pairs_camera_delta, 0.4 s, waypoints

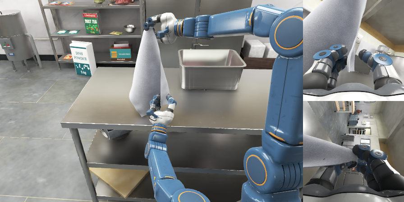R -4 -280 806, -84 -16 51, -12 -88 -47, 0, tips 0 -5 110, 18 7 113, -17 7 113. L 53 -6 875, 17 -91 39, 78 -12 -62, 20, tips 0 22 116, 15 -21 117, -15 -20 117. Camera 635, -2 -83 -56

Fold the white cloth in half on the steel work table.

R: position x=+0 y=+0 z=+0 thumb thumb_x=+0 thumb_y=+10 thumb_z=-9 index index_x=-3 index_y=-10 index_z=-7 middle middle_x=+2 middle_y=-9 middle_z=-7 | L: thumb thumb_x=+0 thumb_y=+0 thumb_z=+0 index index_x=+0 index_y=+0 index_z=+0 middle middle_x=-1 middle_y=+0 middle_z=+0
